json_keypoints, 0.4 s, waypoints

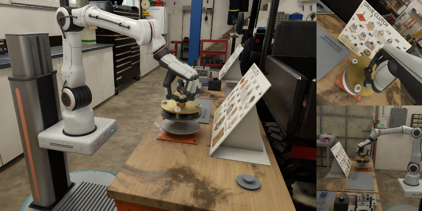R 594 -100 132, -1 0 -100, 99 13 -1, 7, tips 24 46 155, 25 85 156, 9 63 92, -14 60 82, -31 59 74. Base. Camera 718 -954 419, -23 91 -33, 97 25 1
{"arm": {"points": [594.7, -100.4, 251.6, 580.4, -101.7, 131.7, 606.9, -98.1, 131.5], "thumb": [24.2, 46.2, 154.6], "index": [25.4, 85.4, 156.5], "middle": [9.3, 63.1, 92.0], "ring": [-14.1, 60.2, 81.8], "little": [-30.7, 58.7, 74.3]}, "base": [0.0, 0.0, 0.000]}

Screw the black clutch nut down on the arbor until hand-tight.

{"arm": {"points": [594.2, -100.4, 251.4, 583.7, -101.0, 131.5, 603.6, -99.2, 131.4], "thumb": [26.2, 60.2, 148.6], "index": [27.6, 70.4, 148.6], "middle": [9.3, 64.1, 90.0], "ring": [-14.1, 60.7, 79.1], "little": [-30.8, 59.8, 73.0]}, "base": [0.1, 0.0, 0.000]}
